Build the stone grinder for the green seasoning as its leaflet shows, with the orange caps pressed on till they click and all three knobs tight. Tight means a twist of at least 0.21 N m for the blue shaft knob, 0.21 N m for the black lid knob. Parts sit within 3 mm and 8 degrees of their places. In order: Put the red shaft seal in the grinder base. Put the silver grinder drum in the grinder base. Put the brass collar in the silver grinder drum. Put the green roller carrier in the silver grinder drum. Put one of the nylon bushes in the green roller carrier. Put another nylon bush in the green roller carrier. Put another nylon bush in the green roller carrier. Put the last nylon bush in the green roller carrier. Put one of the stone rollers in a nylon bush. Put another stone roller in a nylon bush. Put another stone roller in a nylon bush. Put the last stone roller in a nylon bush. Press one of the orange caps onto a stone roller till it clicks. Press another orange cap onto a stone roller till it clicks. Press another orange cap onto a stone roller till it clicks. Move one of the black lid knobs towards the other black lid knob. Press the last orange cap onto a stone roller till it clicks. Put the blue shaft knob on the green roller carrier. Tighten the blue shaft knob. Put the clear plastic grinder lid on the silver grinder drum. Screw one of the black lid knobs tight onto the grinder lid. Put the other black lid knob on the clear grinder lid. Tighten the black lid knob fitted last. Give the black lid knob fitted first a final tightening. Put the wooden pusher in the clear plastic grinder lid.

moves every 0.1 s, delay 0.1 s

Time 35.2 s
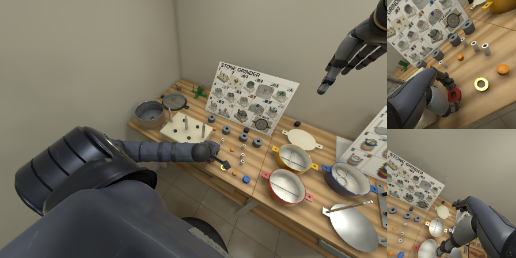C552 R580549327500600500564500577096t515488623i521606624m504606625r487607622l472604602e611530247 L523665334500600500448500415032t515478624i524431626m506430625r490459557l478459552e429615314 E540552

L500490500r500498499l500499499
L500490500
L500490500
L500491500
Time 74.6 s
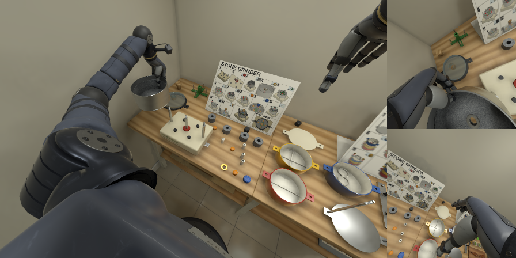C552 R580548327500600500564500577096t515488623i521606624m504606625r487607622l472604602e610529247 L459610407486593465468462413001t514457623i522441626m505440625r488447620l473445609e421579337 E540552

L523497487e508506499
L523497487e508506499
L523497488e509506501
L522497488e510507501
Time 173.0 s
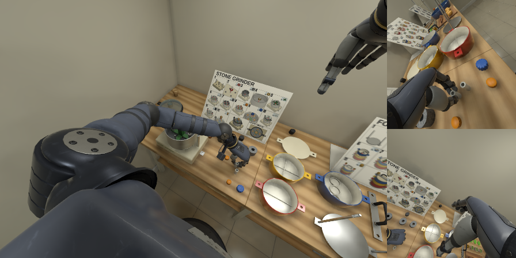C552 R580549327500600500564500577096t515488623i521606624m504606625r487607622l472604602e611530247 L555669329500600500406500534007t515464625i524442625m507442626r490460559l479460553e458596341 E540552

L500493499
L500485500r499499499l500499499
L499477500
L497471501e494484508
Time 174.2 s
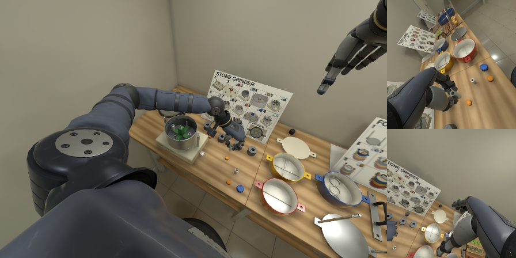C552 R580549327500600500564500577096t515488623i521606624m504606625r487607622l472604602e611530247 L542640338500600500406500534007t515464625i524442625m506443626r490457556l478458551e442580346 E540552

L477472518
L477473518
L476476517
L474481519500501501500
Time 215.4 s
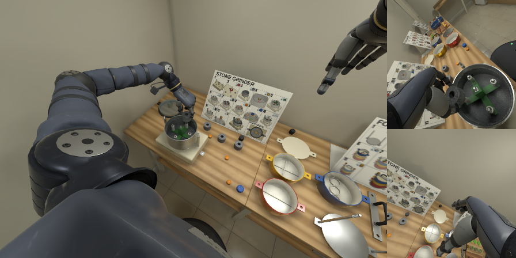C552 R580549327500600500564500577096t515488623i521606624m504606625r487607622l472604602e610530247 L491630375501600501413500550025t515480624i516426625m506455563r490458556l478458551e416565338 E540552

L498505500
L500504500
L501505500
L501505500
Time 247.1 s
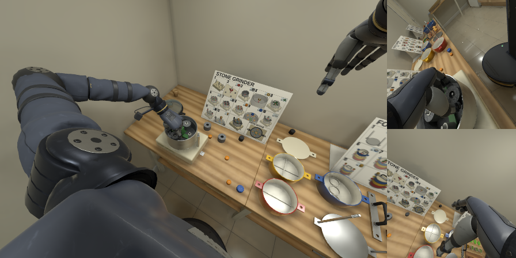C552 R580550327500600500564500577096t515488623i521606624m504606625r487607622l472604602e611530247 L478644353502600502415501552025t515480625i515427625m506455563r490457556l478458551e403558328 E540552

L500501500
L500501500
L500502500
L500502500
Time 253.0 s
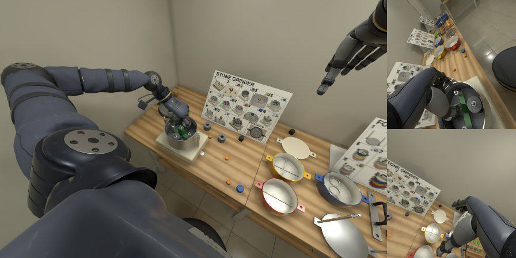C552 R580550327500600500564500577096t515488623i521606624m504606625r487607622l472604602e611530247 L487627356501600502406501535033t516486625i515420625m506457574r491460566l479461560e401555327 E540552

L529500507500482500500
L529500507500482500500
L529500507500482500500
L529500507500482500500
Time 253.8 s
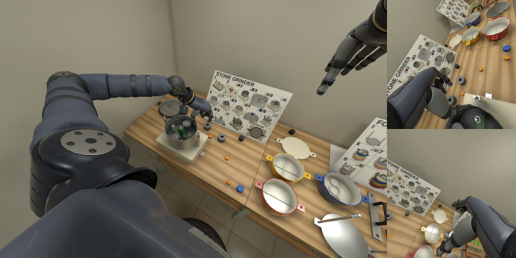C552 R580550327500600500564500577096t515488623i521606624m504606625r487607622l472604602e611530247 L512628362500600500402500481033t516486625i515420625m506457574r491460566l479461560e413565337 E540552

L527504507500482500500e523512511
L526510507500483500500e524513510
L524518506501486500500
L522524505501487500500
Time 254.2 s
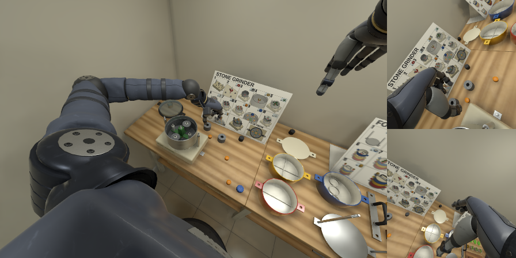C552 R580550327500600500564500577096t515488623i521606624m504606625r487607622l472604602e611530247 L525631366500600500411500454033t516486625i515420625m506457574r491460566l479461560e427574342 E540552

L521527504500487500500
L521528504500487500500
L521528504501487500500
L520528504501489500500
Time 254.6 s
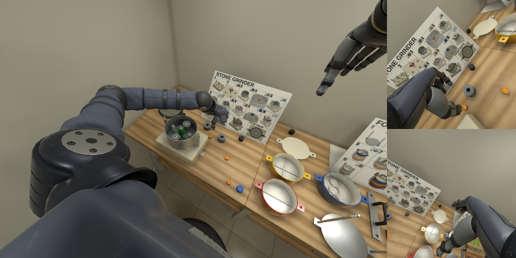C552 R580550327500600500564500577096t515488623i521606624m504606625r487607622l472604602e611530247 L533642367499600499421499439033t516486625i515420625m506457574r491460566l479461560e435582343 E540552

L516530503500492500500
L512530502500494500500
L507529501e512513497
L504524501
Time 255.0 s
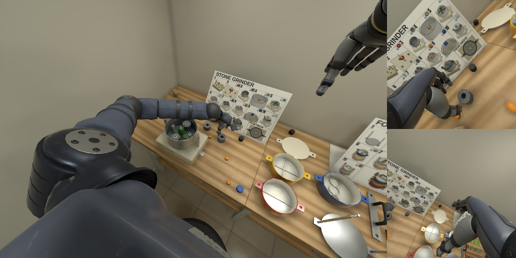C552 R580550327500600500564500577096t515488623i521606624m504606625r487607622l472604602e611530247 L540655369499600499430499429033t516486625i515420625m506457574r491460566l479461560e445591342 E540552

L502517501
L501509499
L500504499
L500500500
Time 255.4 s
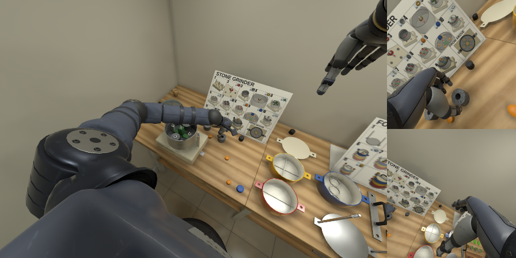C552 R580550327500600500564500577096t515488623i521606624m504606625r487607622l472604602e611530247 L542662369499600500430499429033t516486625i515420625m506457574r491460566l479461560e447594341 E540552

hold
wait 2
L500501500t500502500i500498500
L500503500
L500506501i500498500
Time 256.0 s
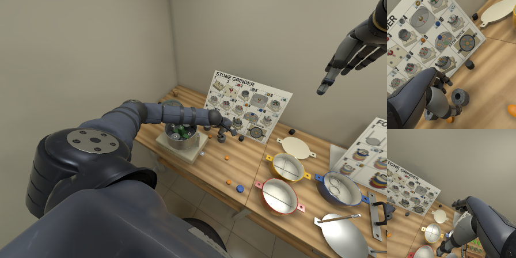C552 R580550327500600500564500577096t515488623i521606624m504606625r487607622l472604602e611530247 L542662369499600500430499429033t516487625i515420625m506457574r491460566l479461560e447594341 E540552

L500508501
L500510500
L500511500
L500510500
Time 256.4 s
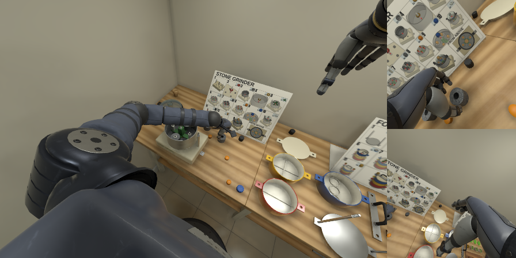C552 R580550327500600500564500577096t515488623i521606624m504606625r487607622l472604602e611530247 L542666370499600500430499429036t515488625i515418625m506457574r491460566l479461560e448595340 E540552

L500509501
L500507500
L500504499
L500502500
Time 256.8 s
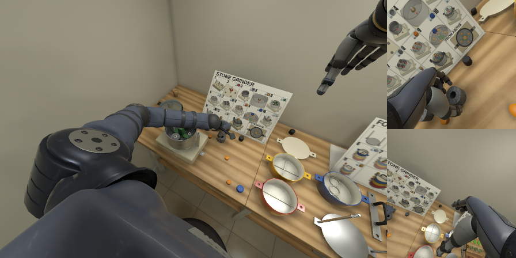C552 R580550327500600500564500577096t515488623i521606624m504606625r487607622l472604602e611530247 L542670370499600500430499429036t515488625i515418625m506457574r491460566l479461560e449597339 E540552

hold
hold
hold
Lt500495500i500505500
hold
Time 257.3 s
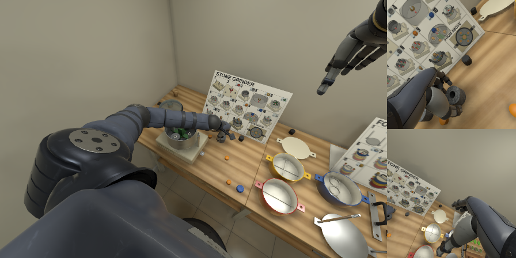C552 R580550327500600500564500577096t515488623i521606624m504606625r487607622l472604602e611530247 L542670370499600500430499429035t515488625i515418625m506457574r491460566l479461560e449597339 E540552

Li500505500
Lt500496500i500505500
Lt500496500i500505500
Lt500501500i500505500
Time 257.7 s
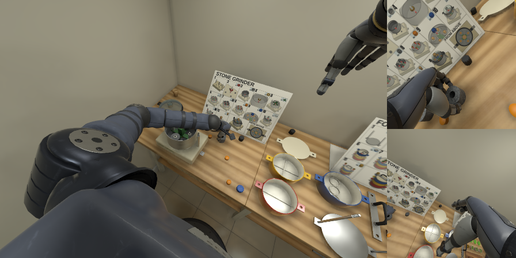C552 R580550327500600500564500577096t515488623i521606624m504606625r487607622l472604602e611530247 L542670370499600500430499429027t516483625i515426626m506457574r491460566l479461560e449597339 E540552

Lt500498499i500503499
Lt500491498i501509498m500500498r500499499l500499498
Lt501483497i502514497m500500497r500500497l501500497
Lt501481497i502516497m500500497l501500497
Lm500500497r500500497l501499497
Li501517497m500500497r500500497l501500497
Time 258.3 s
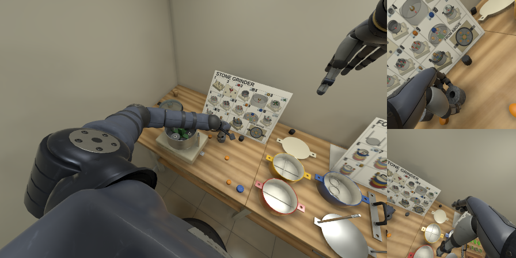C552 R580550327500600500564500577096t515488623i521606624m504606625r487607622l472604602e611530247 L542670370499600500430499429024t515481624i516427625m506457571r491460563l479461557e449597339 E540552

Li502517496m500500497l500500498
Li502517496m500500497r499500497l500500498
hold
Lm500500497r500499497l500499498
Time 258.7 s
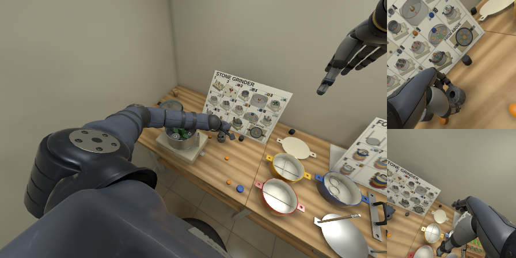C552 R580550327500600500564500577096t515488623i521606624m504606625r487607622l472604602e611530247 L542670370499600500430499429024t515481624i515427625m506457567r490460559l479460554e449597339 E540552

hold
L500497500
L500493500m500499498r499499499l500499499
L500486500
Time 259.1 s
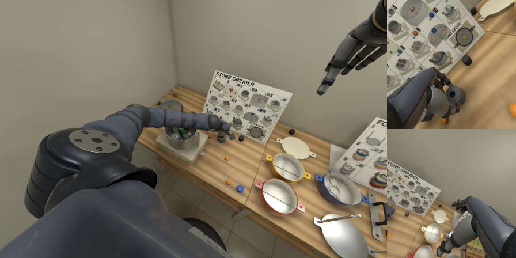C552 R580550327500600500564500577096t515488623i521606624m504606625r487607622l472604602e611530247 L542669370499600500430499429024t515481624i515427625m506456564r490459557l479459552e449596339 E540552

L500478499
L499471500m500499499r500499499l500499499
L497467500e491484508
L493467500e488482507
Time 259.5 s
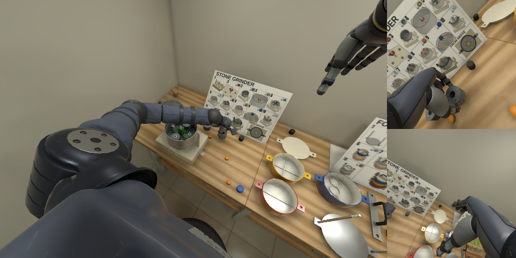C552 R580550327500600500564500577096t515488623i521606624m504606625r487607622l472604602e611530247 L541660370500600500430500429025t515481624i515427625m506455563r490458556l478458551e447594341 E540552

L488468501e484482505
L484468502500500500500
L482469502
L482470502
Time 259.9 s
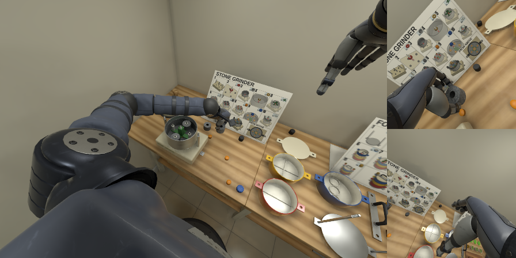C552 R580550327500600500564500577096t515488623i521606624m504606625r487607622l472604602e611530247 L536646370500600500430500429025t515481624i515427625m506455562r490458556l478458551e441586343 E540552

L482470502
L481470501
L481469502
L481471502
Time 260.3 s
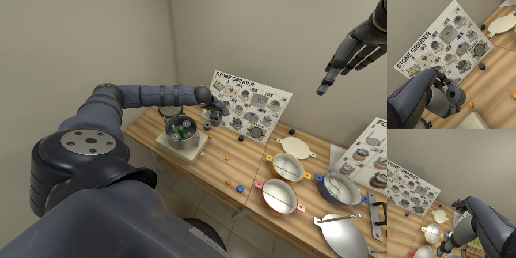C552 R580550327500600500564500577096t515488623i521606624m504606625r487607622l472604602e611530247 L528633371500600500430500429025t515481624i515427625m506455562r490458556l478458551e432579343 E540552

L480473501
L476479500500499500500
L472488500500497500500
L468495499500496500500
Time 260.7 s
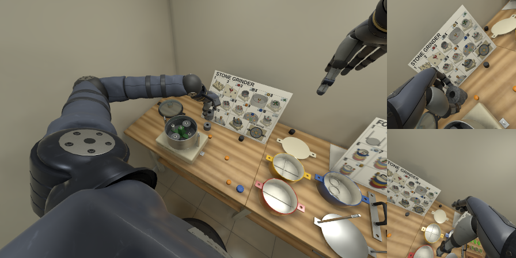C552 R580550327500600500564500577096t515488623i521606624m504606625r487607622l472604602e611530247 L518623372500600500431500428025t515481624i515427625m506455562r490458556l478458551e423571341 E540552

L466497499500495500500
L464499499499495500500
L464499499499495500500
L465499499500495500500
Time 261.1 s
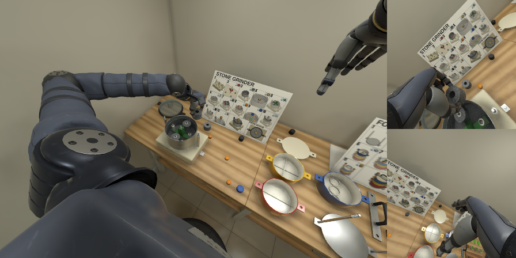C552 R580550327500600500564500577096t515488623i521606624m504606625r487607622l472604602e611530247 L503622371500600500436500423025t515481624i515427625m506455562r490458556l478458551e411564335 E540552

L466499499500495500500
L465500499500495501500
L464500499500495501500
L465501499500495500500
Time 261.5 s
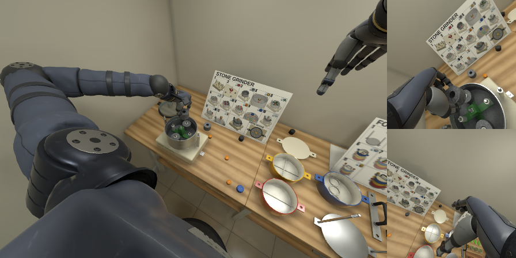C552 R580550327500600500564500577096t515488623i521606624m504606625r487607622l472604602e611530247 L487622371500600500442500418025t515481624i515427625m506455562r490458556l478458551e401554327 E540552

L467501499500495500500
L474506499
L485514499500498500500
L493518499
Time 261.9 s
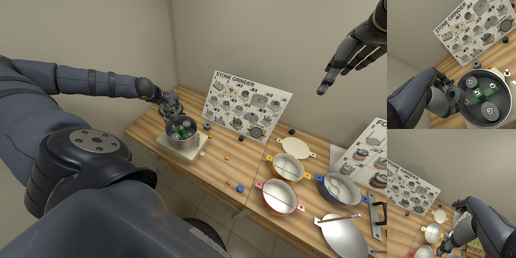C552 R580550327500600500564500577096t515488623i521606624m504606625r487607622l472604602e611530248 L475624371500600500447500415025t515481624i515427625m506455562r490458556l478458551e395544319 E540552

L498514500
L500508501t502483496r500499500
hold
hold
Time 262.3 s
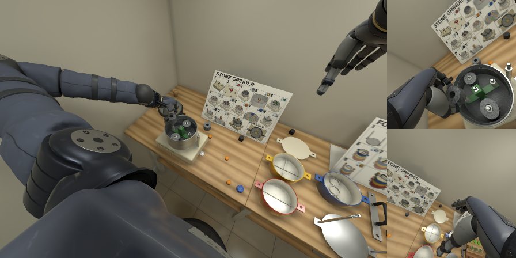C552 R580550327500600500564500577096t515488623i521606624m504606625r487607622l472604602e611530247 L474629370500600500448500415025t516481624i515427625m506455562r490457556l478458551e395545320 E540552

hold
hold
L500501500
L500503500
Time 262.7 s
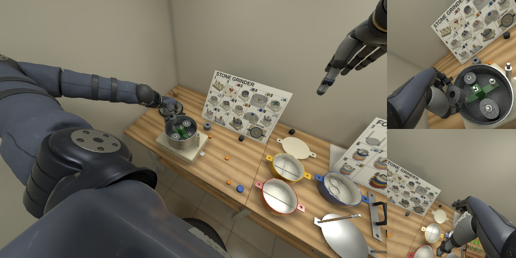C552 R580550327500600500564500577096t515488623i521606624m504606625r487607622l472604602e611530247 L474630371500600500448500415025t516481624i515427625m506455562r490457556l478458551e395545320 E540552

L500505499501500500500
L500505499
L500505500501500500500
L500505501501500501500
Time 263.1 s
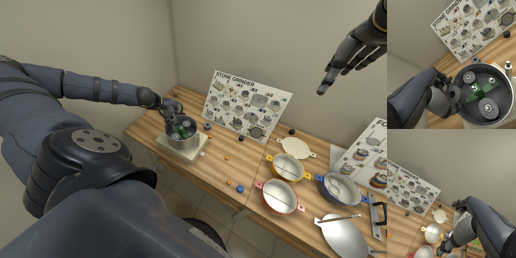C552 R580550327500600500564500577096t515488623i521606624m504606625r487607622l472604602e611530247 L474632371500600502448501415025t516481624i515427625m506455562r490457556l478458551e396546321 E540552

L500505500
L500505500
L500505499
L500505499
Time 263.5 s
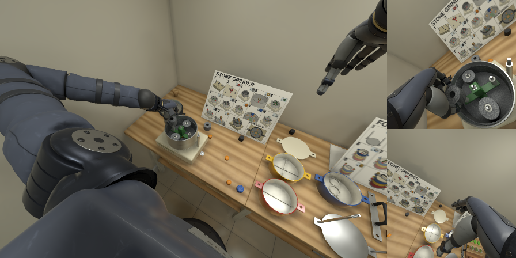C552 R580550327500600500564500577096t515488623i521606624m504606625r487607622l472604602e611530247 L474634371499600502448501415025t516481624i515427625m506455562r490457556l478458551e396547321 E540552

L500504500
L500504500
L500505500
L500505500
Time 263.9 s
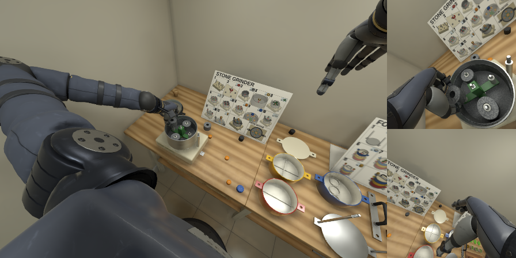C552 R580550327500600500564500577096t515488623i521606624m504606625r487607622l472604602e611530247 L474637371499600502448501415025t516481624i515427625m506455562r490457556l478458551e397548322 E540552

L500505499
L500505499
L500505499
L500505499
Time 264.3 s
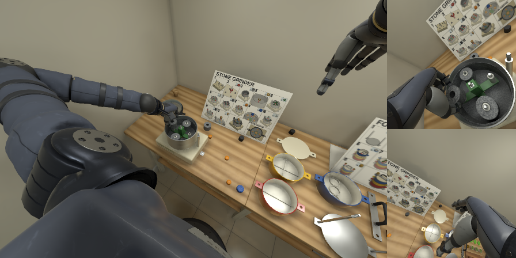C552 R580550327500600500564500577096t515488623i521606624m504606625r487607622l472604602e611530247 L474639371499600502448501415025t516481624i515427625m506455562r490457556l478458551e397549323 E540552

L500505500
L500505500
L500505500
L500505500
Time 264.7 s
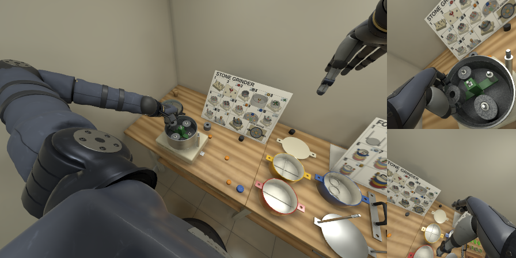C552 R580550327500600500564500577096t515488623i521606624m504606625r487607622l472604602e611530247 L474642370499600502448501415025t516481624i515427625m506455562r490457556l478458551e398551323 E540552

L500505500
L500505500
L500505499
L500504499
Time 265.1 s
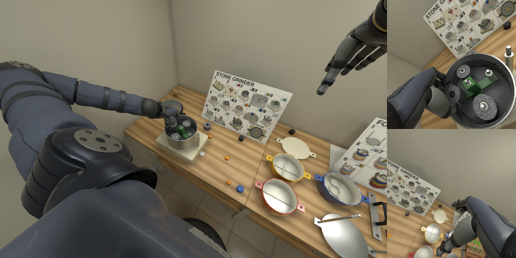C552 R580550327500600500564500577096t515488623i521606624m504606625r487607622l472604602e611530247 L474644371499600502448501415025t516481624i515427625m506455562r490457556l478458551e399552324 E540552

L500504500
L500505500
L500505500
L500505500
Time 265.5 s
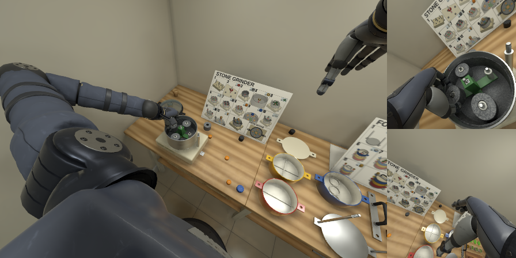C552 R580550327500600500564500577096t515488623i521606624m504606625r487607622l472604602e611530247 L473647371499600502448501415025t516481624i515427625m506455562r490457556l478458551e399553325 E540552

L500504499
hold
hold
Lt500487498i501513497
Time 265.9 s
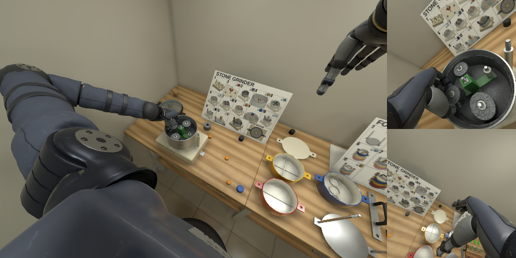C552 R580550327500600500564500577096t515488623i521606624m504606625r487607622l472604602e611530247 L473648371499600502448501415025t516481624i515427625m506455562r490457556l478458551e399554325 E540552

Lt500496499i500504499
Lt500501500i500499500
Lt500502500i500498500
Lt500503500i500497500
Lt500504500i500497500
Lt500503500i500497500m500500501
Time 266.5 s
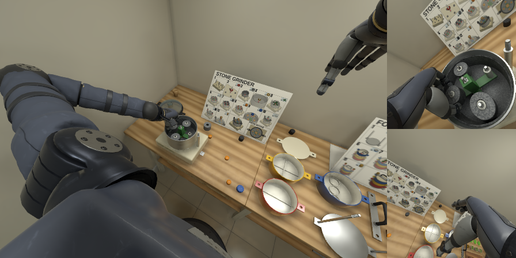C552 R580550327500600500564500577096t515488623i521606624m504606625r487607622l472604602e611530247 L473648371499600502448501415030t516484624i515424625m506455562r490457556l478458551e399554325 E540552

Lm500501505r500500503l500501501
Lt499500500m500501506r500501504l501502505
Li500499500m500500506r500502507l500502504
Lm500500506l501502506
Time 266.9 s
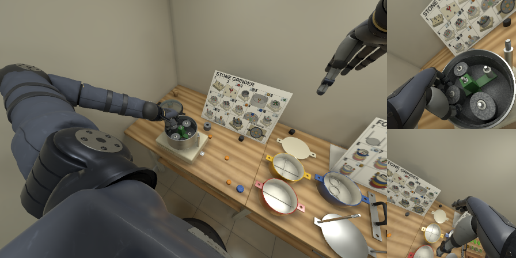C552 R580550327500600500564500577096t515488623i521606624m504606625r487607622l472604602e611530247 L473648371499600502448501415032t515486624i515422625m506456568r490458559l478460554e399554325 E540552

Lm500501505r500500503
Lm500501504r500500502l501500504
Lr500500502
Ll500500501
Lr500501501
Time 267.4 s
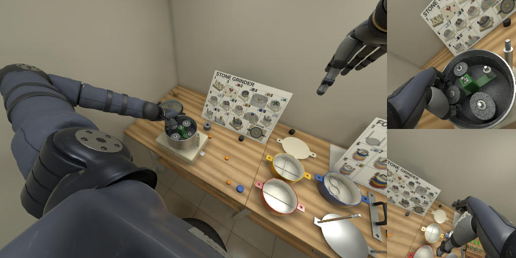C552 R580550327500600500564500577096t515488623i521606624m504606625r487607622l472604602e611530247 L473648371499600502448501415032t515486624i515421625m506457574r490459565l479461560e399554325 E540552

L500496500
L500490500
L500483500
L500477499
L500471500
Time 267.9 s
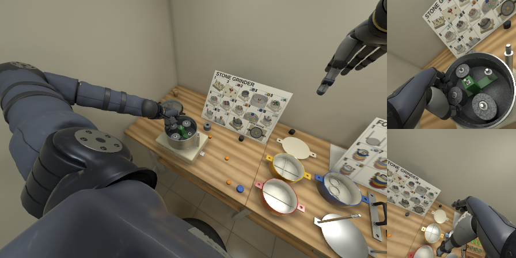C552 R580550327500600500564500577096t515488623i521606624m504606625r487607622l472604602e611530247 L473642371499600502448501415032t515486624i515421625m506457574r490460566l479461560e398550323 E540552

L502469500
L508474502
L514482506500501500500
L523491510
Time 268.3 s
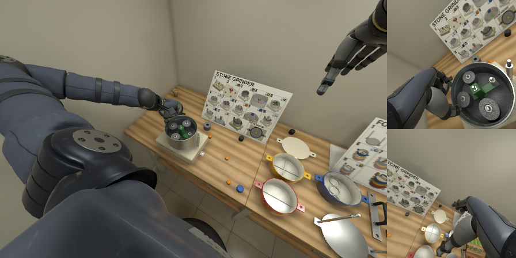C552 R580550327500600500564500577096t515488623i521606624m504606625r487607622l472604602e611530248 L476631372499600502448501415032t515486624i515421625m506457574r490460566l479461560e397548322 E540552

L529498513
L532501514499501499500
L532501514
L532501513500501500500e522522519
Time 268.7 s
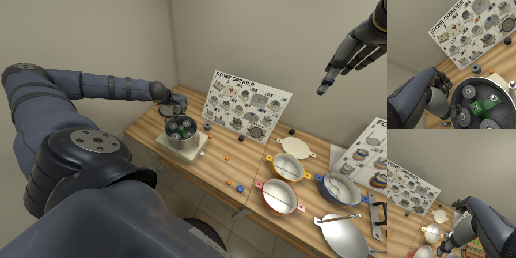C552 R580550327500600500564500577096t515488623i521606624m504606625r487607622l472604602e611530247 L488629377500600501446501416032t515486624i515421625m506457574r490460566l479461560e404559330 E540552

L532501513500501500500
L532500513500502500500
L531502513
L531502514
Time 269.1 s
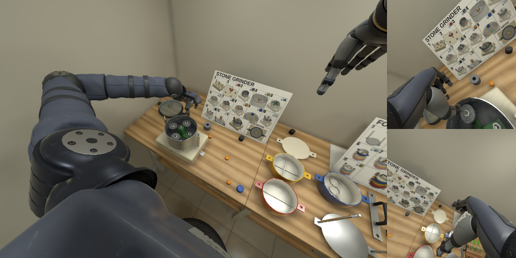C552 R580550327500600500564500577096t515488623i521606624m504606625r487607622l472604602e611530247 L502630383500600500444500417032t515486624i515421625m506457574r490460566l479461560e415567337 E540552

L531502514500501499500
L528507511
L524513509
L518521507
